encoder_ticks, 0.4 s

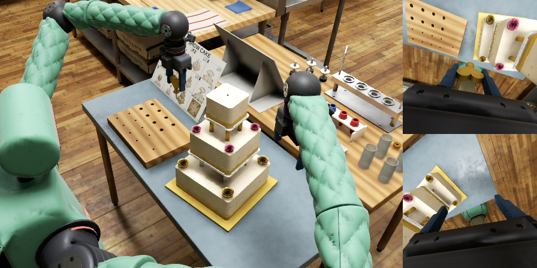R joints 121 53 -97 109 -67 100 -108, 682 -258 396, 0 0 -100, -26 -97 0, 110. L joints 122 50 -93 118 118 -99 75, 602 188 403, 0 0 -100, 9 -100 0, 53. Torso joints 539. Base. Camera 16 -749 1151, 45 60 -66, 81 -59 1
3419,2650,946,3292,1284,3185,823,110,3431,2621,988,3394,3386,921,2896,53,539,0,0,2048

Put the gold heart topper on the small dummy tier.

3419,2650,946,3293,1283,3185,823,110,3465,2510,1009,3277,3431,894,2942,43,539,0,0,2048
